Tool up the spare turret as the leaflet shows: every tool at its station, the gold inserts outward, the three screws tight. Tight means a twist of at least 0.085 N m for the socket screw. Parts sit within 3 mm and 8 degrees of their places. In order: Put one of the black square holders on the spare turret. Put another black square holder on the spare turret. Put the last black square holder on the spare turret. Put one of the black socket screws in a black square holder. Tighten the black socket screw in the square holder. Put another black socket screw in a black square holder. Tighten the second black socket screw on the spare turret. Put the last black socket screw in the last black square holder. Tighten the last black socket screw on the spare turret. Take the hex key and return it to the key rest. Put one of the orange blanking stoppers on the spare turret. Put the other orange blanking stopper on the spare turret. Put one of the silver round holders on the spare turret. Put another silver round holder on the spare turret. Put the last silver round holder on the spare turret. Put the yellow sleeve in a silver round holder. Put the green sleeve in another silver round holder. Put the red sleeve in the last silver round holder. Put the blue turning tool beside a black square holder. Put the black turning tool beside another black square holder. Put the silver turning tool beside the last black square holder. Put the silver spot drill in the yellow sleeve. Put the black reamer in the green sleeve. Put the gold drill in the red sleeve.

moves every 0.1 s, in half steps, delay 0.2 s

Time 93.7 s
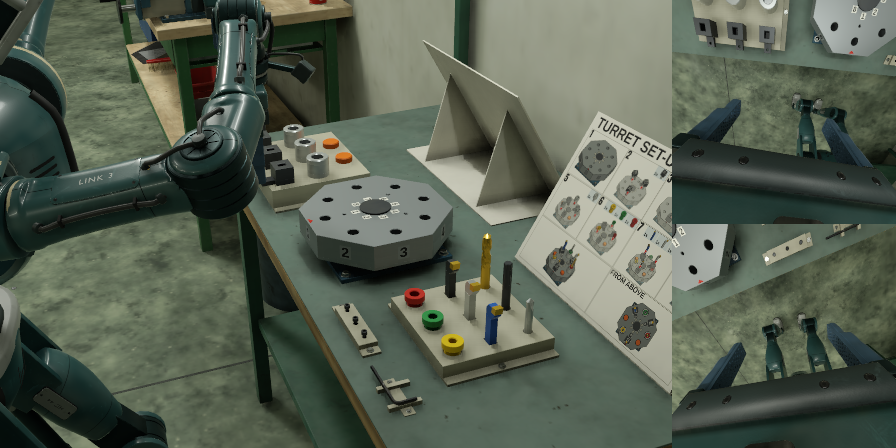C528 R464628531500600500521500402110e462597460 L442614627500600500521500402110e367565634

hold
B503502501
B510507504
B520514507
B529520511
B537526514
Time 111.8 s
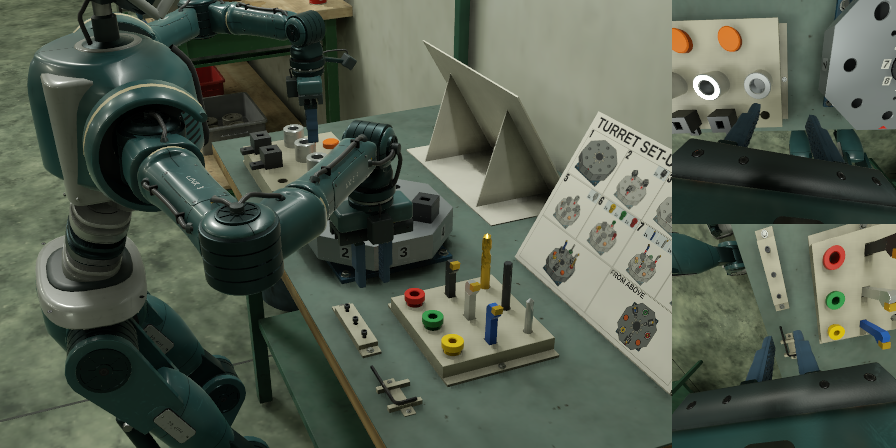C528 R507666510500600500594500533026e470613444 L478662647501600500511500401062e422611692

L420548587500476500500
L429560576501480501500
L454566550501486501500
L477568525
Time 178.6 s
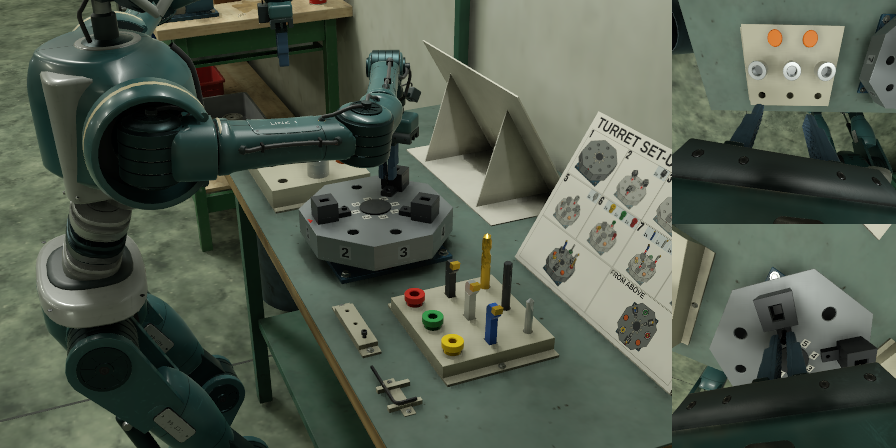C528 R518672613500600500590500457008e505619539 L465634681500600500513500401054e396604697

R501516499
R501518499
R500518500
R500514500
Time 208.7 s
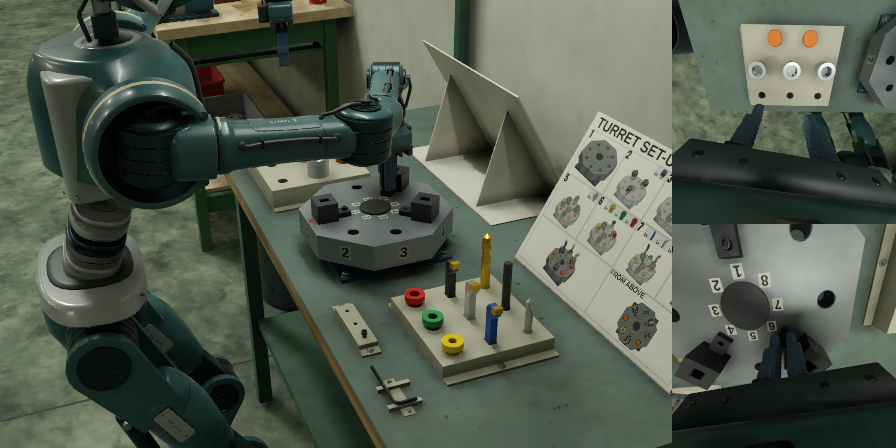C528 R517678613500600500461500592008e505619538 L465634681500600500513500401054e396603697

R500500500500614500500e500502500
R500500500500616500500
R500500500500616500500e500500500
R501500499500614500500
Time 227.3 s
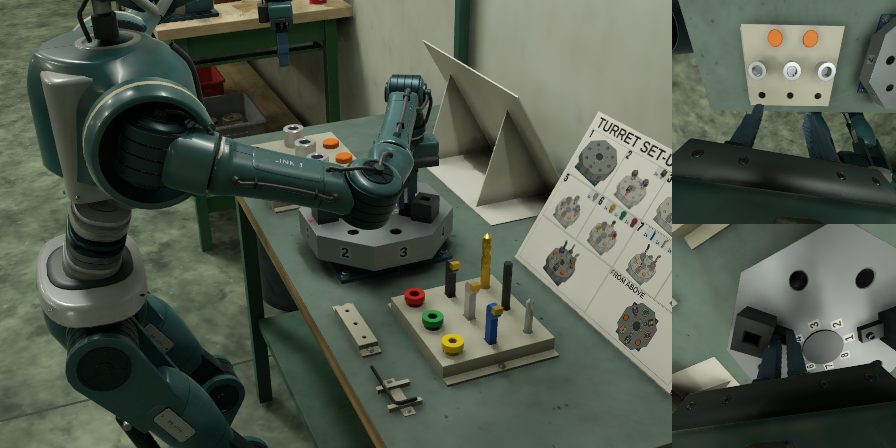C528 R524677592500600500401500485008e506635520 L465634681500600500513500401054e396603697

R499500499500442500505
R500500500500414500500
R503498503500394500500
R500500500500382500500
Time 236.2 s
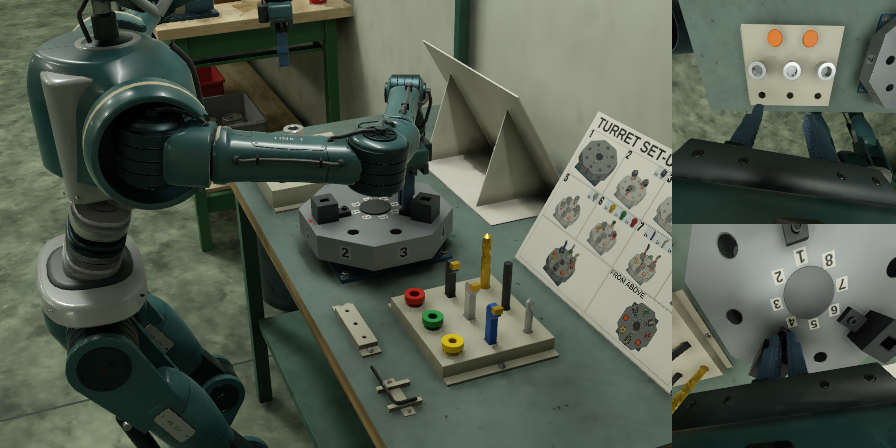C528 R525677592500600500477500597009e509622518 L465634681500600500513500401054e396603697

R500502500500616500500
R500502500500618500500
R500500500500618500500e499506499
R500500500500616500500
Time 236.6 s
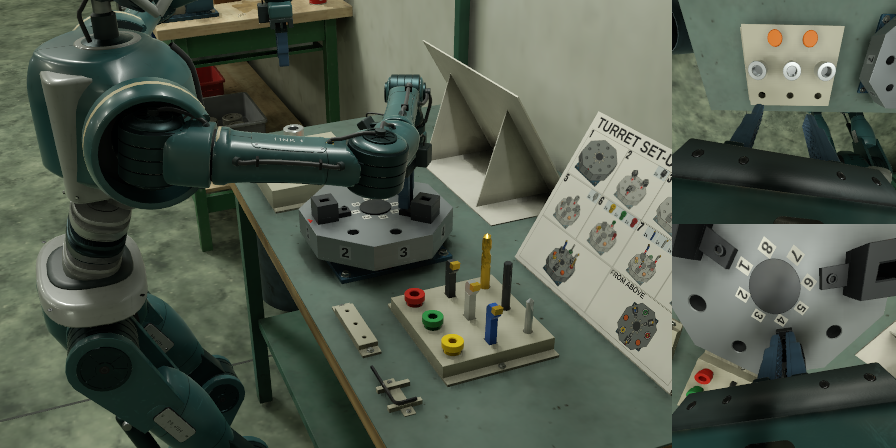C528 R525677592500600500548500588007e509623518 L465634681500600500513500401054e396603697

R500500500500616500500
R500502500500616500500e499506499
R500502500500618500500
R500502500500618500500
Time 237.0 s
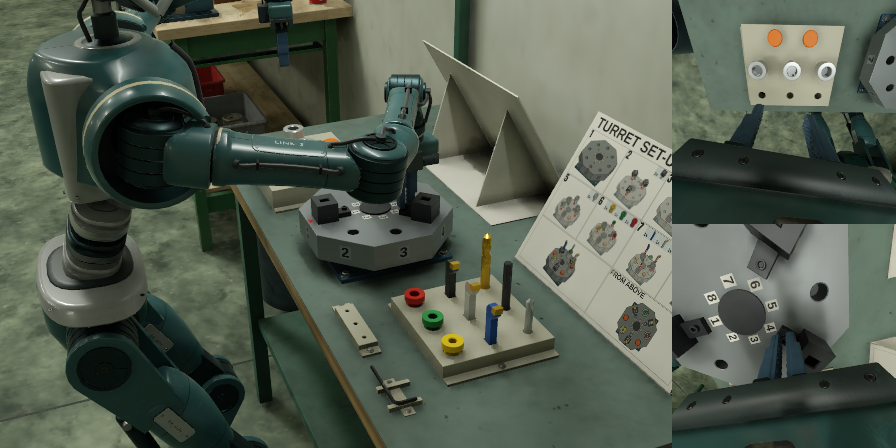C528 R525677592500600500598500520007e509625519 L465634681500600500513500401054e396603697

R500502500500618500500
R500502500500618500500e499508501
R500502500500618500500
R500502500500618500500
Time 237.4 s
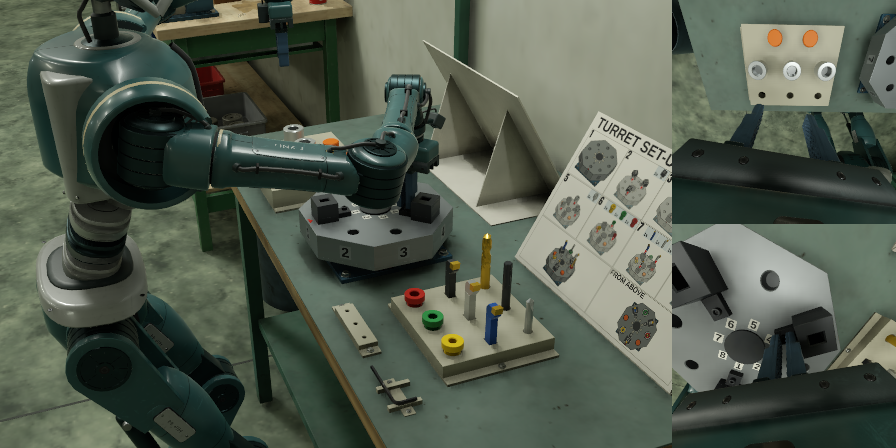C528 R525677592500600499578499437007e508627519 L465634681500600500513500401054e396603697

R500502500500618500500
R500502500500616500500e497510500
R499502501500616500500
R499502501500616500500
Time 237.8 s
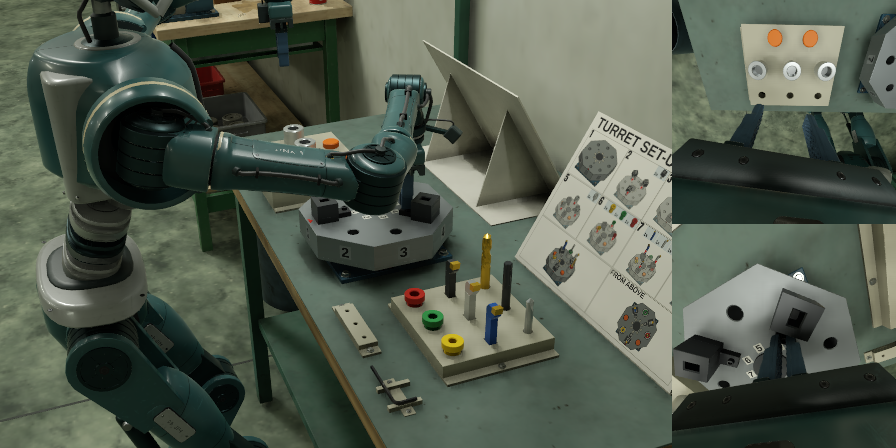C528 R525678592500600499501499400007e508629519 L465634681500600500513500401054e396603697

R499500501501616499500
R499500501501614499500e497512500
R499500501500596500500
R500500500500572500500
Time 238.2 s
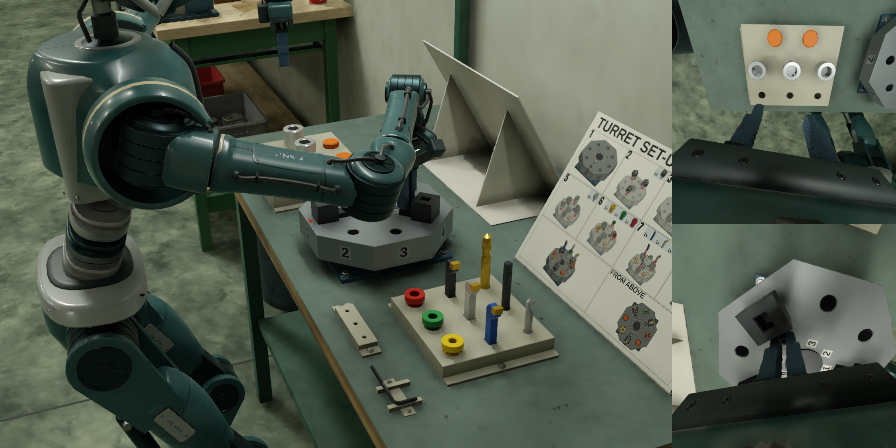C528 R525678592500600500424500435007e507632520 L465634681500600500513500401054e396603697

R500500500500540500500
hold
hold
hold
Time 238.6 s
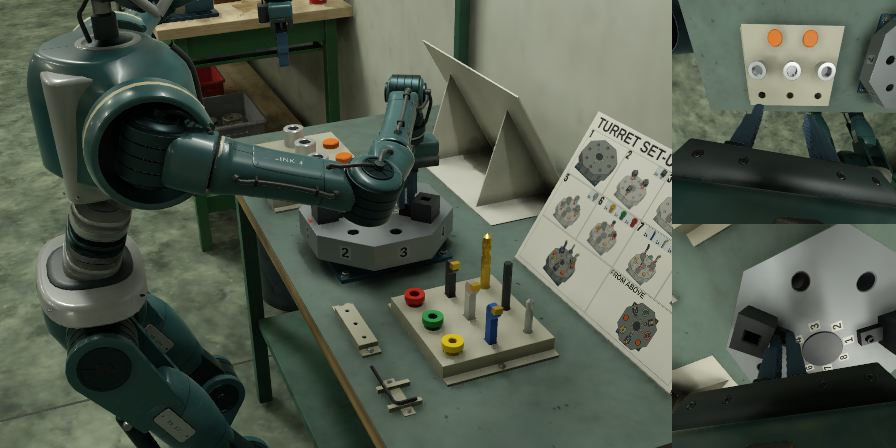C528 R524678592500600500401500484007e507634520 L465634681500600500513500401054e396603697

R499502501500472500514
R499502501501442501506
R501500501501416501500e504486496
R501500501500394500500
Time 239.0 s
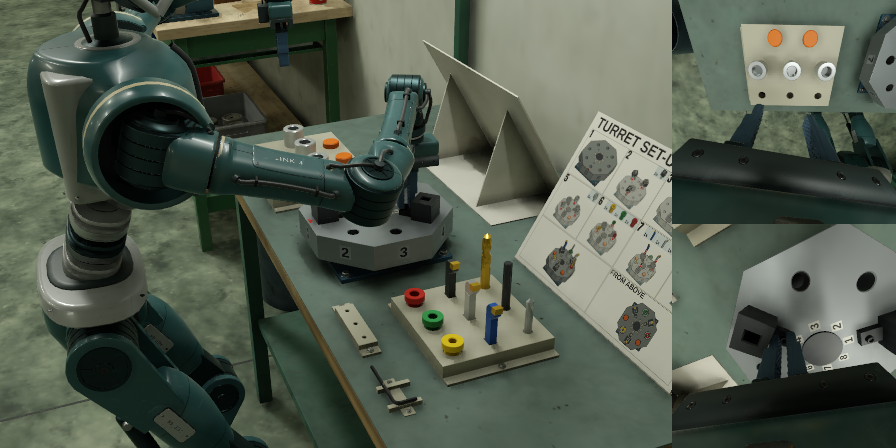C528 R524678592500600499403500477013e507634520 L465634681500600500513500401054e396603697

R500500500501384499500
R499498499500382500500
R501500499500384500500e504482496
R501500501500384500500
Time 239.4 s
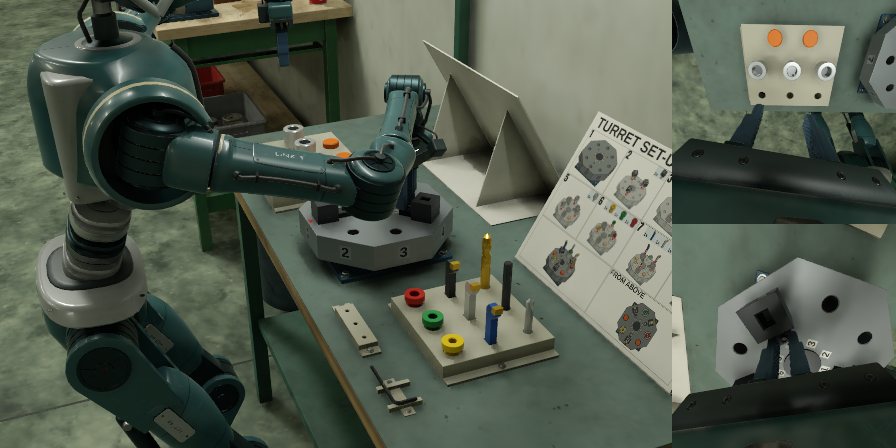C528 R524678592500600500444500417013e507631519 L465634681500600500513500401054e396603697

R500500500500382500500
R497500500500382500500
R500500500500382500500
R500500500500382500500e504482502
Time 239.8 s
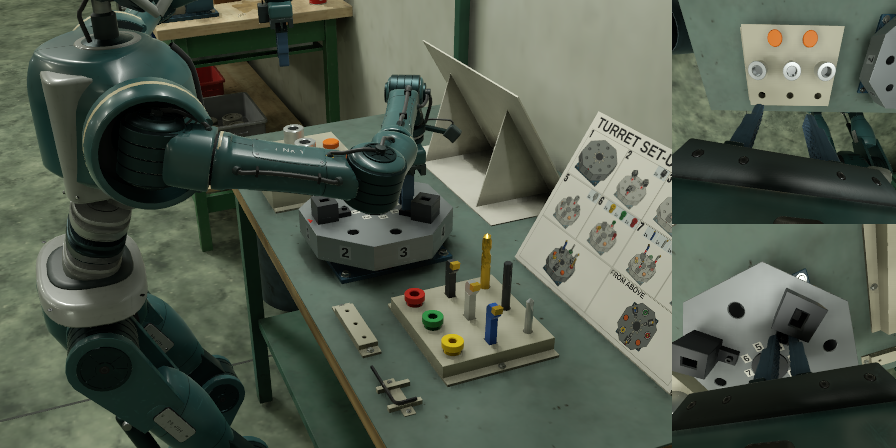C528 R525678592500600500528500404013e508628519 L465634681500600500513500401054e396603697

R500500500500382500500
R500500500500382500500
R500500500500384500500
R500500500500384500500
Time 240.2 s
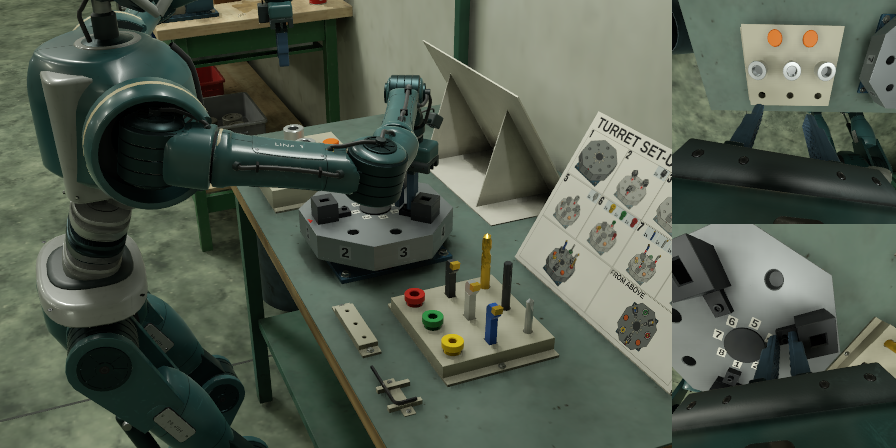C528 R525678592500600500592500460013e509625519 L465634681500600500513500401054e396603697

R500500500500382500500
R500500500500382500500e503484500
R500500500500380500500
R501500499500382500500
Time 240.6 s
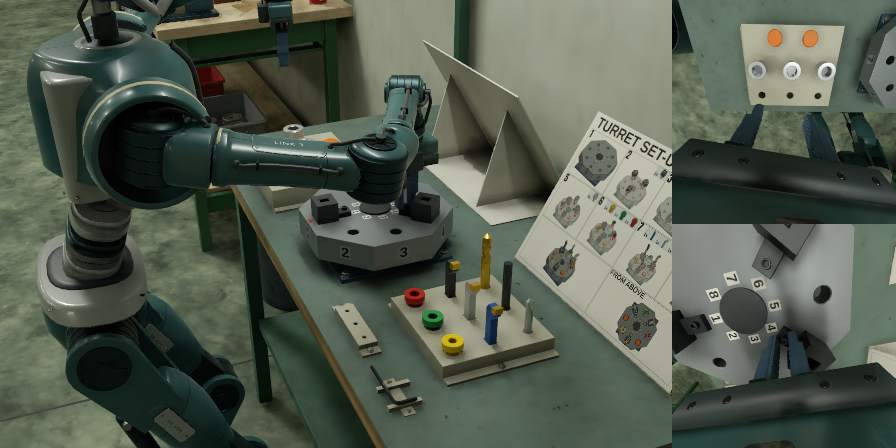C528 R525678592500600500589500545013e509624519 L465634681500600500513500401054e396603697

R500500500500382500500
R501500501500386500500
R501500501500404500500
R500500500500428500500e501492501
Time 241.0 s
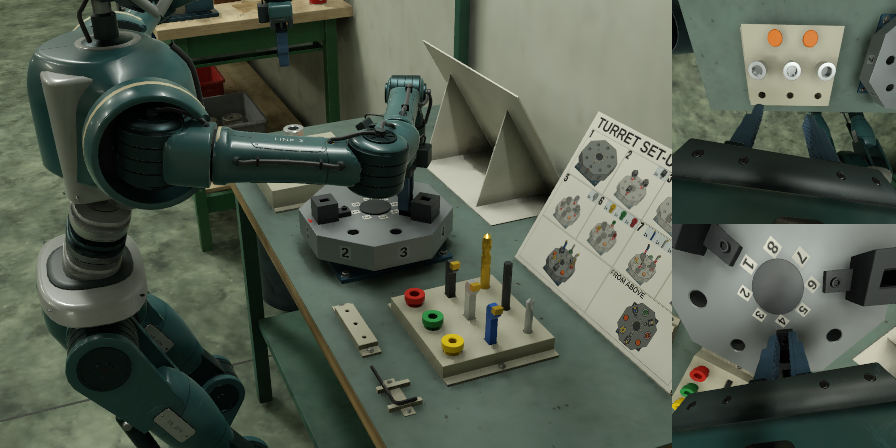C528 R525678592500600500522500598013e509622519 L465634681500600500513500401054e396603697

R500500500501460499500
hold
hold
hold
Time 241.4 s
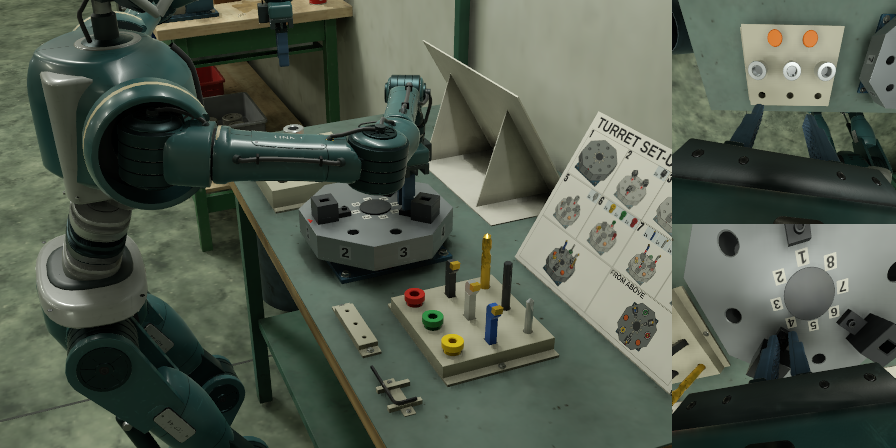C528 R524678592500600500468500595013e509621519 L465634681500600500513500401054e396603697

R500500500500528500486
R501498499500558500500
R500500500500586500500
R500498500500606500500e500502503
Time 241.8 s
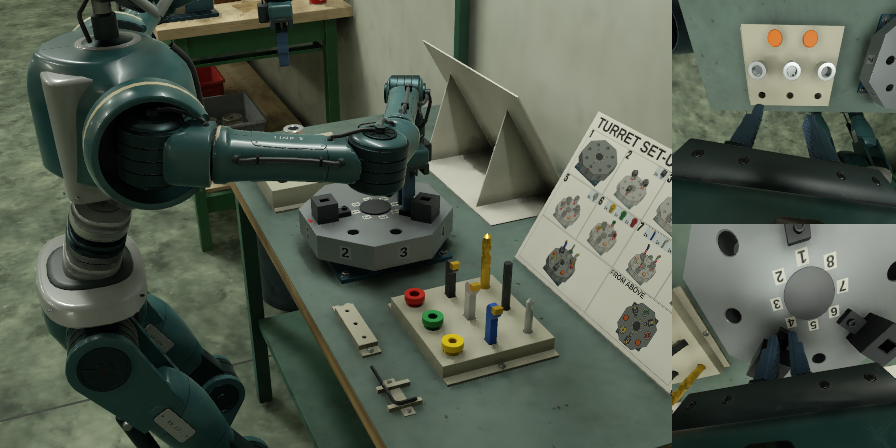C528 R525678592500600500475500597011e509621518 L465634681500600500513500401054e396603697

R500500500501616501500
R500500500501618501500
R500500500500616500500
R500500500500616500500e500500500
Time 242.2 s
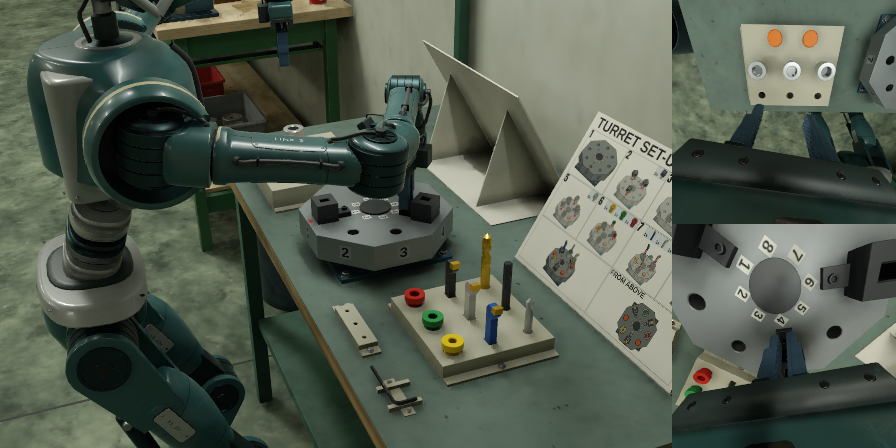C528 R525678592500600500547500588009e509623518 L465634681500600500513500401054e396603697

R500500500500618500500
R500500500500616500500
R500500500500618500500
R500500500500618500500
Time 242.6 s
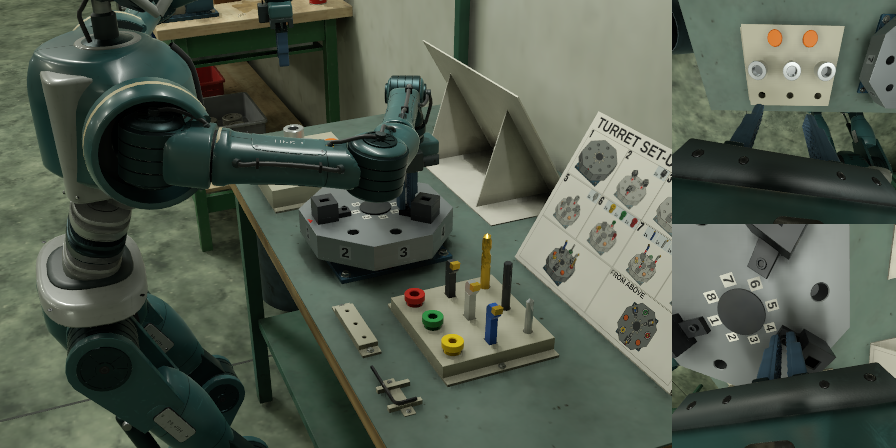C528 R525678592500600500598500520009e509624518 L465634681500600500513500401054e396603697

R500500500500618500500
R500500500500618500500e499506501
R500500500500616500500
R500500500500616500500
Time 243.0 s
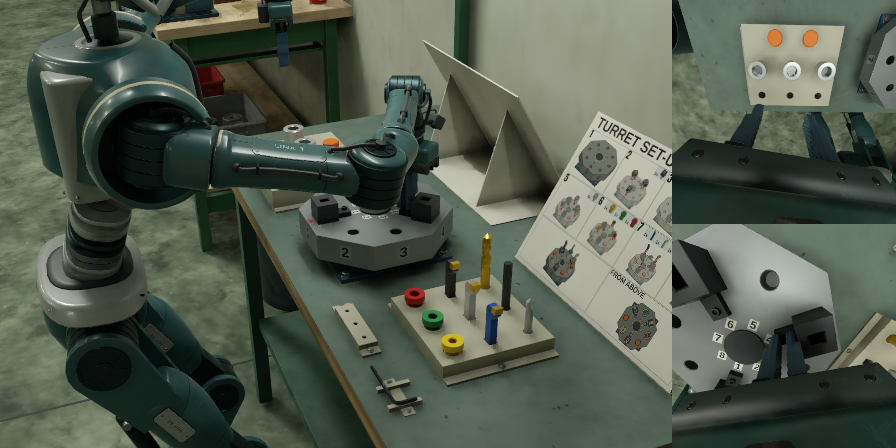C528 R525678592500600500578500437009e508627519 L465634681500600500513500401054e396603697

R500500500500616500500
R500500500500618500500e499508501
R500500500500620500500
R500498500500618500500
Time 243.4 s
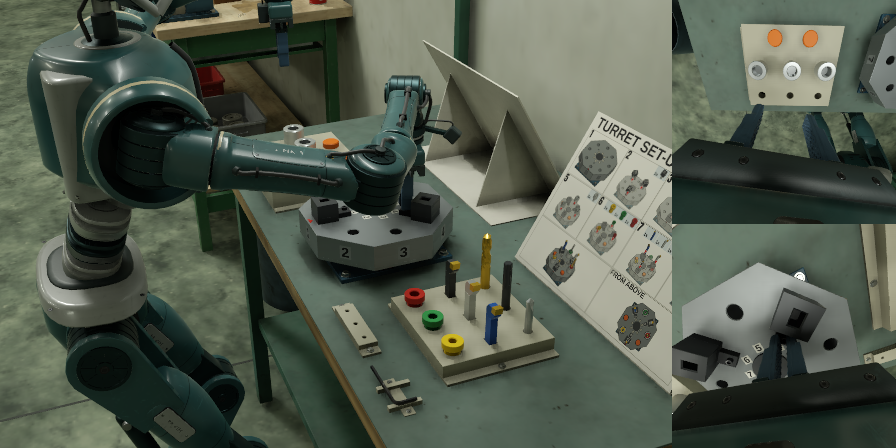C528 R525678592500600500503500400009e508629519 L465634681500600500513500401054e396603697

R500498500500618500500
R500498500500614500500e497508500
R500498500500596500500
R500498500500570500500
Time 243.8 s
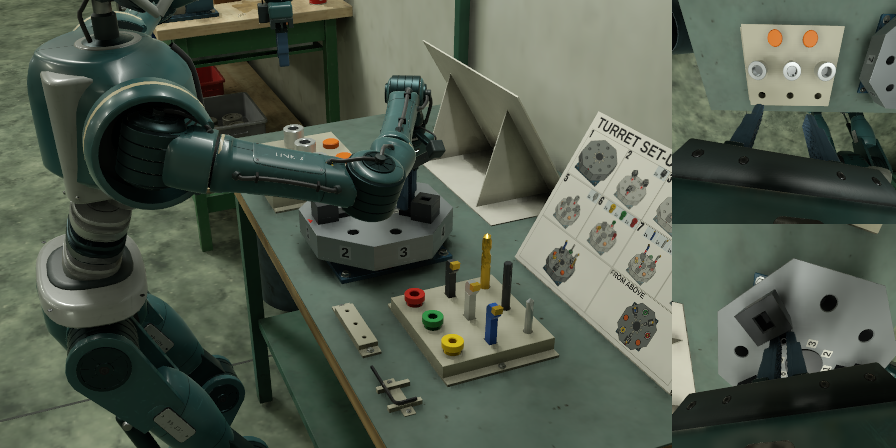C528 R524678592500600500424500435009e507632520 L465634681500600500513500401054e396603697

R500498500500540500500
hold
hold
hold
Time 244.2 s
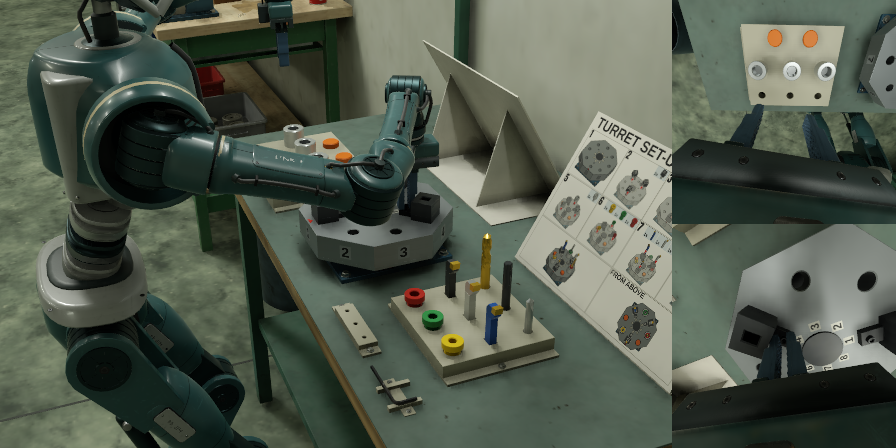C528 R524678592500600500401500483009e507633520 L465634681500600500513500401054e396603697

hold
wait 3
R500496500500474500514
R500496500500442500505
R500498500500412500500
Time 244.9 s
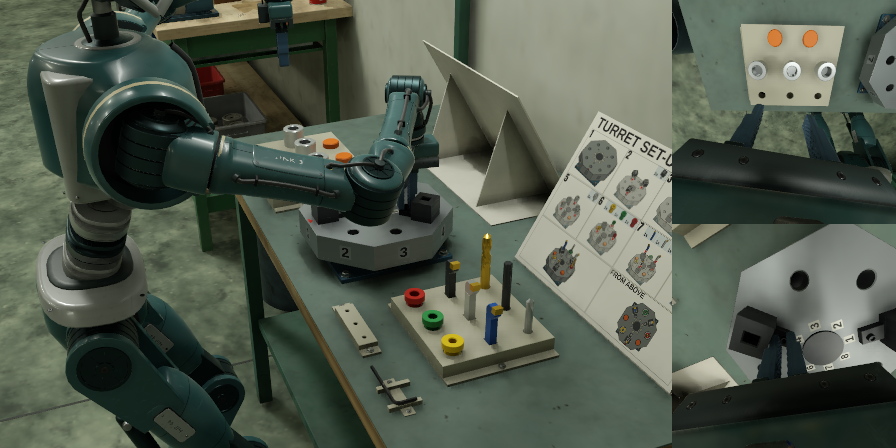C528 R524678592500600500402499482009e507633520 L465634681500600500513500401054e396603697

R503500500500394500500
R500502500500384500500e506480494
R499500499500382500500
R499500499500380500500
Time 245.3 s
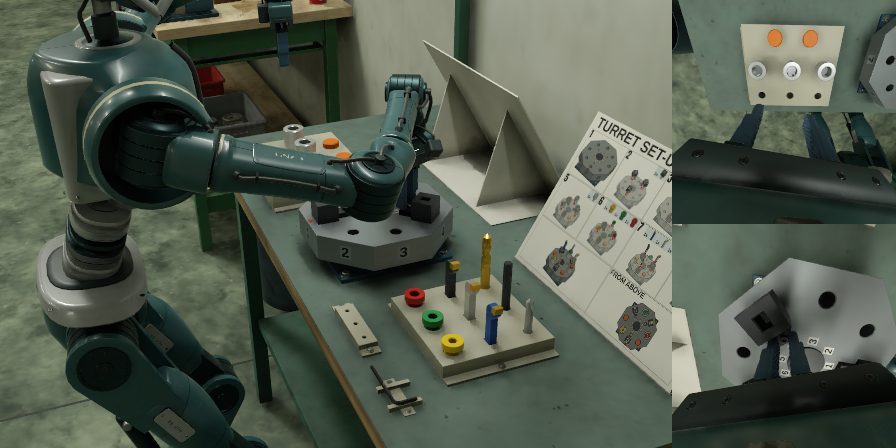C528 R524677592500600500435500424014e507632520 L465634681500600500513500401054e396603697

R499500501500382500500
R499500501500382500500
R500500500500382500500e503488500
R500500500500382500500
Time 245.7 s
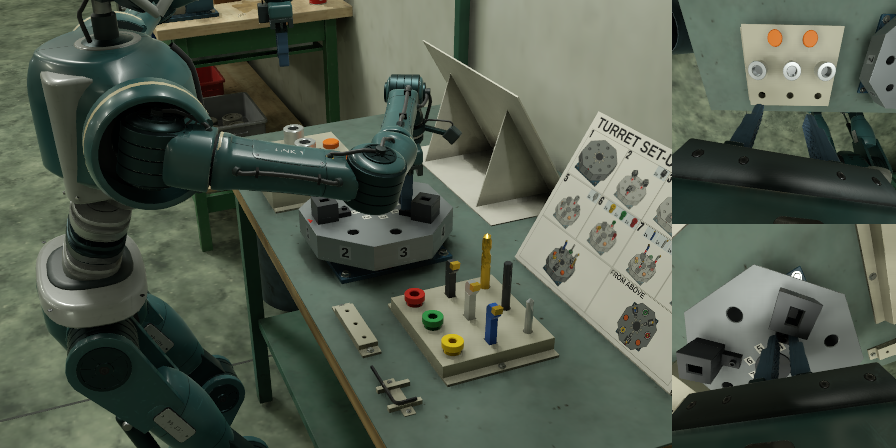C528 R525677592500600500518500402014e508629519 L465634681500600500513500401054e396603697

R500500500500382500500
R500500500500382500500e503488500
R500500500500380500500
R501500499500382500500
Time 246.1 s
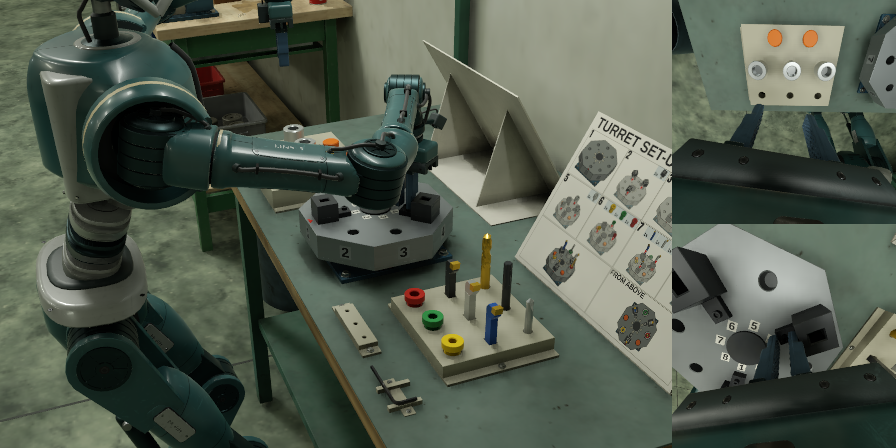C528 R525678592500600500587500451014e508627519 L465634681500600500513500401054e396603697

R500500500500382500500e501490499
R501500501500382500500
R500500500499382499500
R500500500500380500500
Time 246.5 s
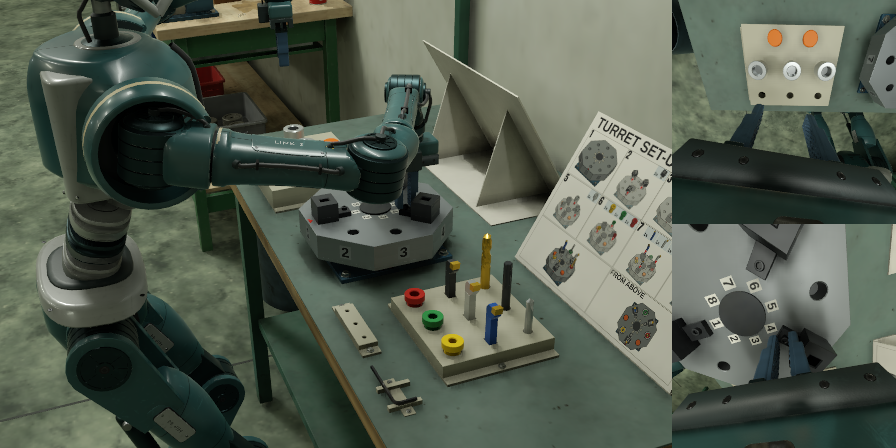C528 R525677592500600500593500537014e509624518 L465634681500600500513500401054e396603697

R501498499500382500500e503484500
R501500499500382500500
R500500500500386500500
R499500501500404500500
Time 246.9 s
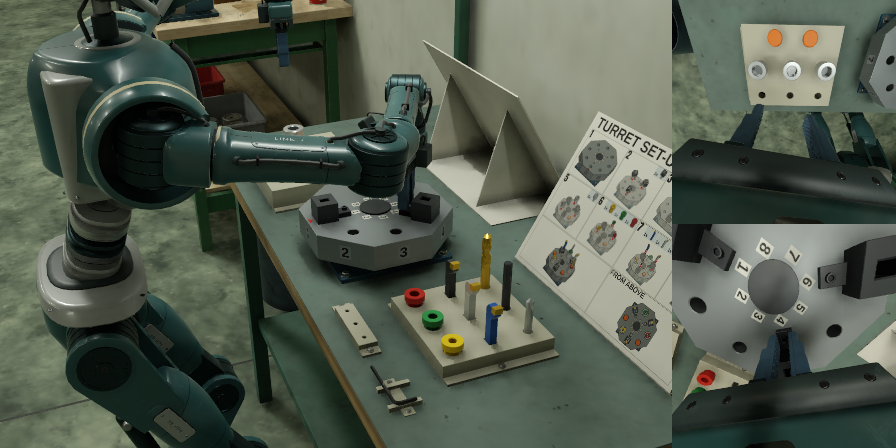C528 R525677592500600500530500595014e509622519 L465634681500600500513500401054e396603697

R499498501500428500500
R500500500500460500500
R500500500500486500500
hold
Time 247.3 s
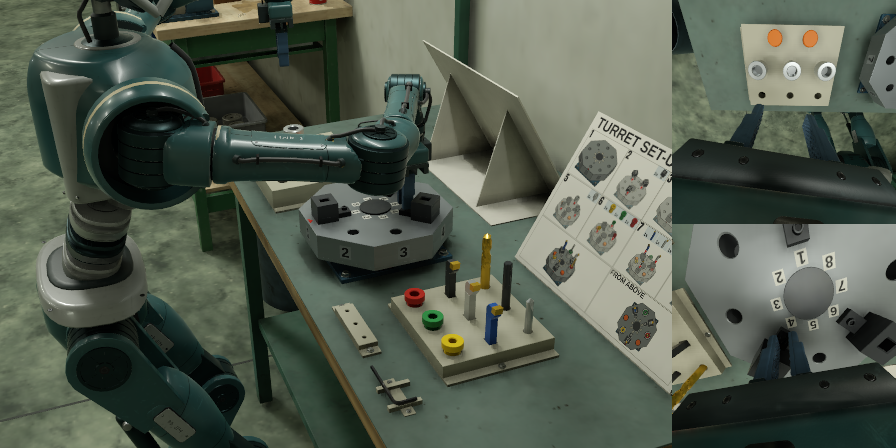C528 R524677592500600500467500594014e509621519 L465634681500600500513500401054e396603697

hold
hold
hold
R500502500
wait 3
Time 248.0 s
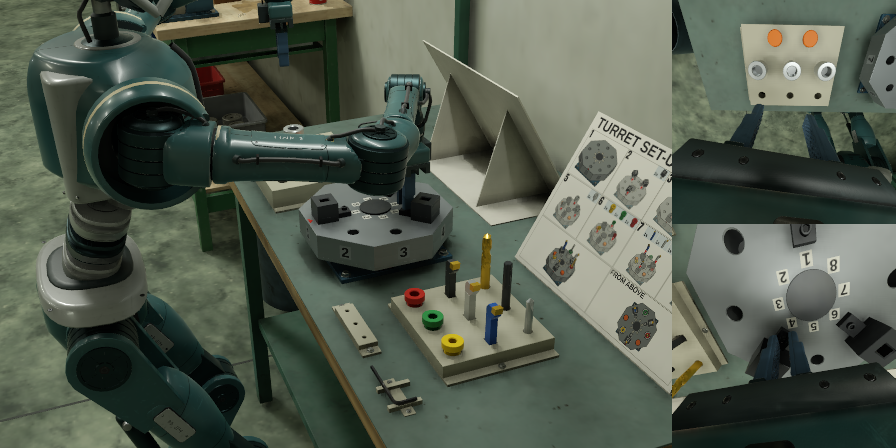C528 R524677592500600500465500594014e509621519 L465634681500600500513500401054e396603697

R501500499500526500486
R501500499500558500500
R501500499500586500500e500500497
R500500500500606500500
R500500500500616500500
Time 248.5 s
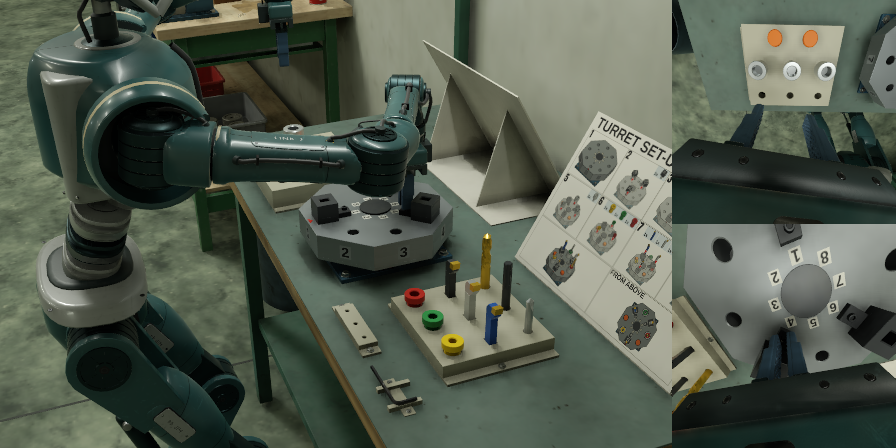C528 R525678592500600500485500599008e509622519 L465634681500600500513500401054e396603697

R500500500500620500500
R500500500500618500500e499506499
R501502499500618500500
R501502499500618500500
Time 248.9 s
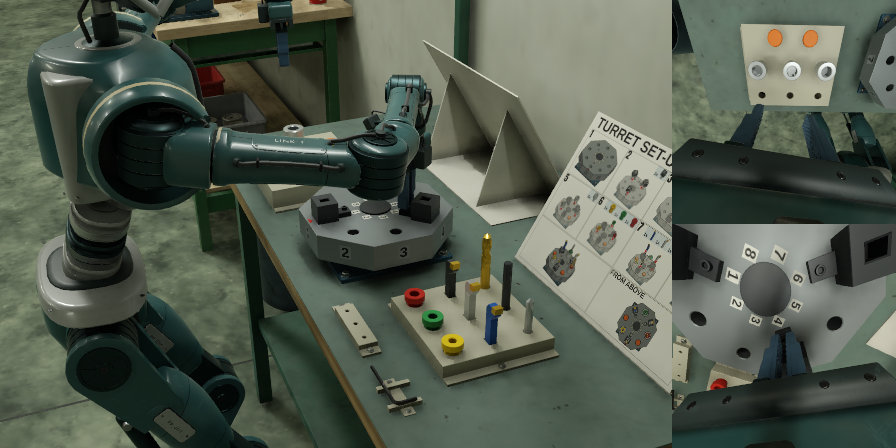C528 R525678592500600500563500578007e509623518 L465634681500600500513500401054e396603697

R501502499500620500500e500506503
R501502499500618500500
R500502500500618500500
R500502500499618501500
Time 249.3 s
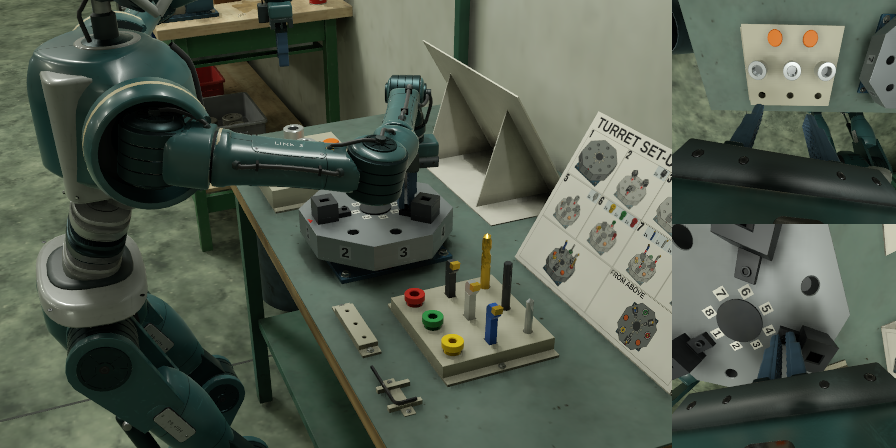C528 R525678592500600500600500500007e509625518 L465634681500600500513500401054e396603697

R500502500499616501500e498506504
R500502500500618500500
R500502500500620500500
R500502500500620500500
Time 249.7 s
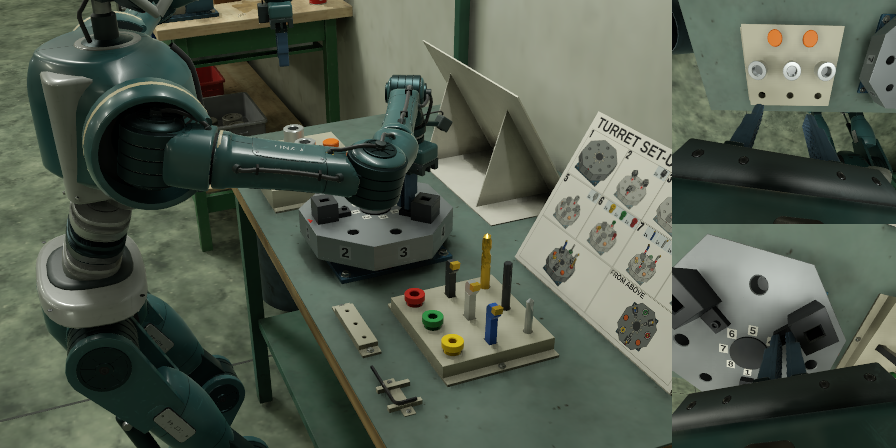C528 R525678592500600500564500423007e508627519 L465634681500600500513500401054e396603697

R500502500500620500500e497510500
R500502500500616500500
R500502500500618500500
R500502500500618500500
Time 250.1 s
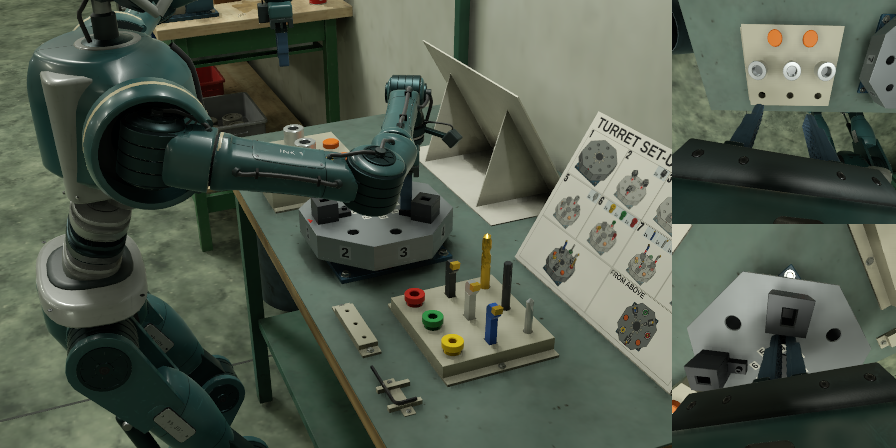C528 R525678592500600500481500402007e508629519 L465634681500600500513500401054e396603697

R500502500500616500500e497512503
R500502500500596500500
R500502500500572500500
R500502500500540500500
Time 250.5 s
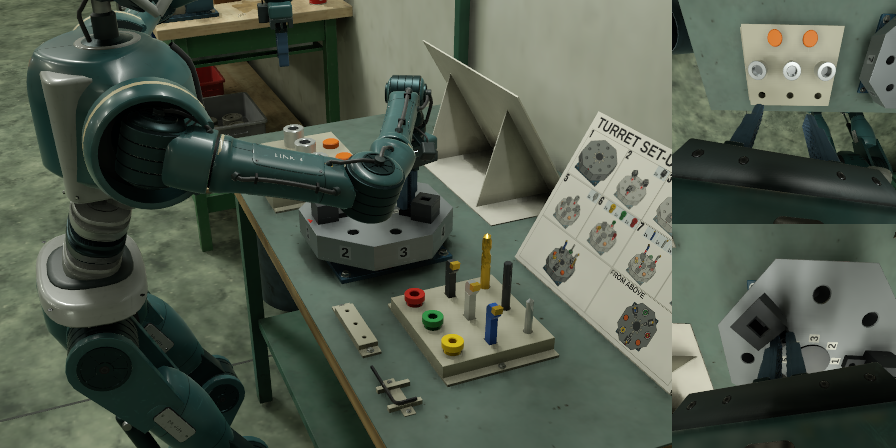C528 R524678592500600500412500452007e507632519 L465634681500600500513500401054e396603697

hold
hold
hold
R500502500500474500514
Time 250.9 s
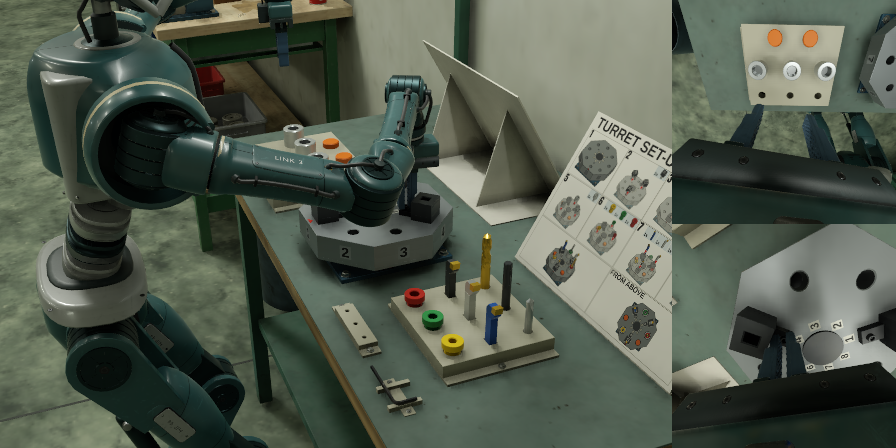C528 R524678592500600500401500485007e507634520 L465634681500600500513500401054e396603697

R500502500500446500506
R499502501500418500500
R501500501500400500500e506480497
R500500500500390500500
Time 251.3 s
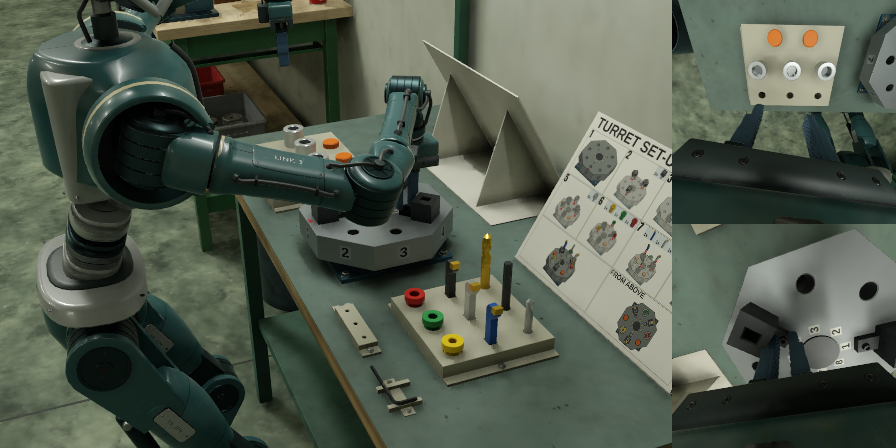C528 R524678592500600500406500467013e507633520 L465634681500600500513500401054e396603697

R500498500500390500500
R499500501500392500500
R500500500500390500500
R500498500500390500500e504482499
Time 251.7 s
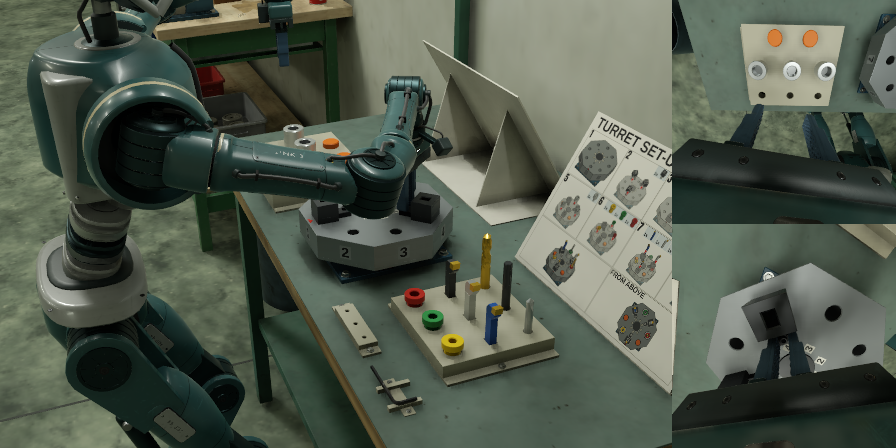C528 R524678592500600500457500410013e508630519 L465634681500600500513500401054e396603697

R501498501500392500500
R500500500500392500500
R500500500500390500500
R503500500500392500500
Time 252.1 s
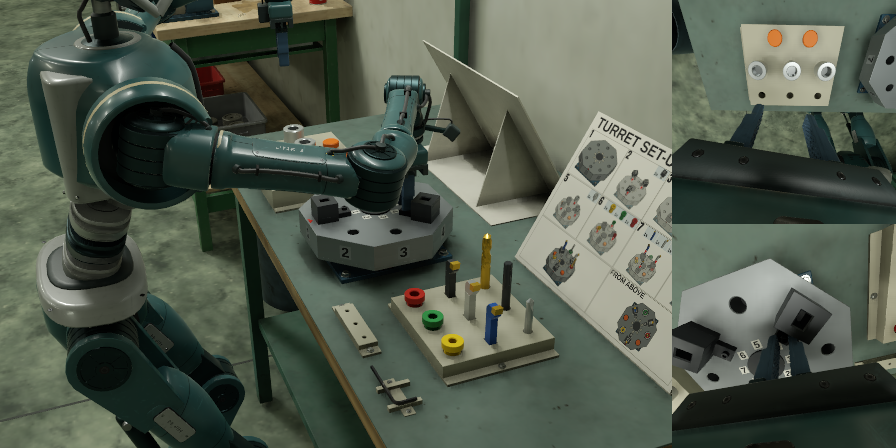C528 R525678592500600500536500407013e508627519 L465634681500600500513500401054e396603697

R500500500500392500500
R500500500500392500500e503486500
R500500500500388500500
R500500500500388500500
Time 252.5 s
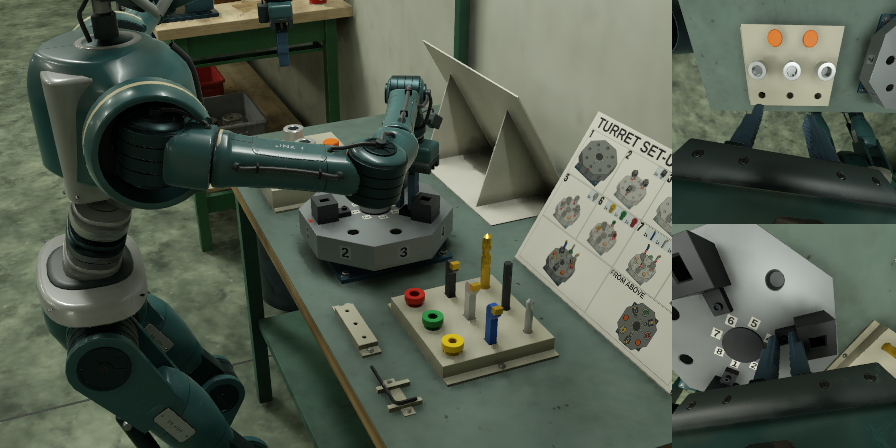C528 R525678592500600500593500462013e509626519 L465634681500600500513500401054e396603697

R501500499500392500500
R500500500500390500500
R500500500500390500500e503486503
R500500500500390500500
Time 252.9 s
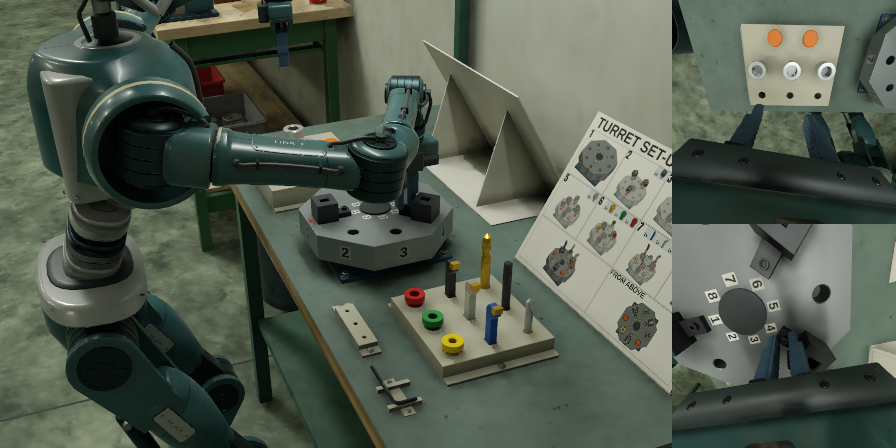C528 R525678592500600500591500543013e509624518 L465634681500600500513500401054e396603697

R500500500500392500500
R500500500500390500500
R500500500501394499500
R500500500501412499500
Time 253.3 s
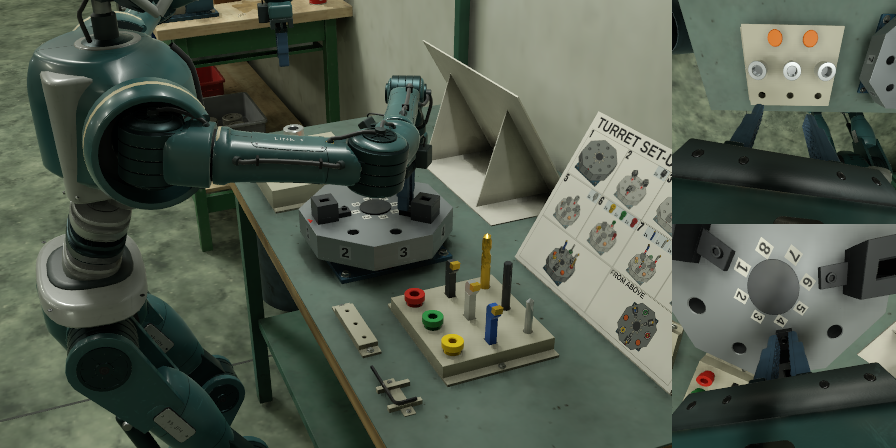C528 R525678592500600500531500595013e509622518 L465634681500600500513500401054e396603697

R500500500500434500500
R500500500500462500500e501490501
hold
hold
